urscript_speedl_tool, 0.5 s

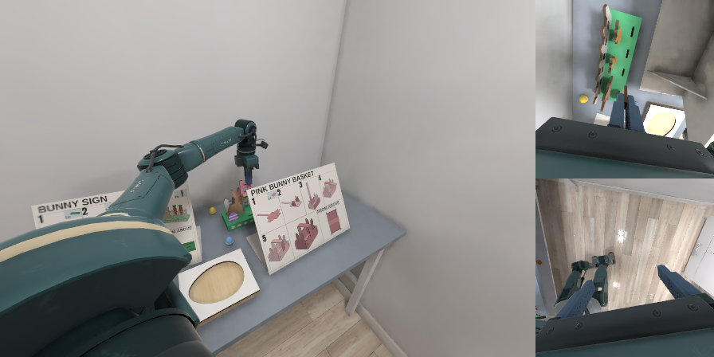R 458 173 -167, 0 100 0, 75 0 -66, 110. L -78 368 621, 0 100 0, 47 0 -88, 5. Base. Head 41 30. Camera 591, 0 50 87, 100 0 0

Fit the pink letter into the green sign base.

speedl(in_tool([0.000, 0.000, 0.000, 0.00, 0.00, 0.00]), a=5) # right
rq_move(0) # right
speedl(in_tool([0.033, -0.010, 0.161, 0.00, 0.00, 0.00]), a=5) # left
rq_move(255) # left
set_base([0.000, 0.000, 0.000])
set_head([0.00, 0.00])
